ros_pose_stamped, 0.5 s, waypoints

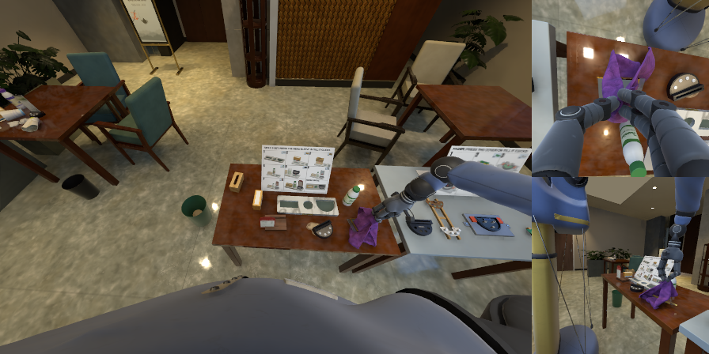R 531 -531 925, -2 11 -99, -10 99 11, 0, tips 0 -13 176, 15 4 178, -15 8 178. Base. Camera 128 -5 1742, 60 5 -80, 8 -100 -1
pose: {position: {x: 0.5309, y: -0.5305, z: 0.9247}, orientation: {x: 0.053, y: -0.997, z: -0.055, w: 0.009}}
gripper: {position: 0.0000}
thumb: {thumb_x: 0.0000, thumb_y: -0.0129, thumb_z: 0.1756}
index: {index_x: 0.0152, index_y: 0.0044, index_z: 0.1776}
middle: {middle_x: -0.0152, middle_y: 0.0077, middle_z: 0.1782}
base: {forward: 0.0000, left: 0.0000, turn_left: 0.000}

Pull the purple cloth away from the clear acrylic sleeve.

pose: {position: {x: 0.5450, y: -0.6212, z: 0.8548}, orientation: {x: 0.039, y: -0.978, z: -0.205, w: 0.013}}
thumb: {thumb_x: 0.0000, thumb_y: 0.0081, thumb_z: 0.1652}
index: {index_x: 0.0152, index_y: -0.0126, index_z: 0.1687}
middle: {middle_x: -0.0152, middle_y: -0.0108, middle_z: 0.1692}
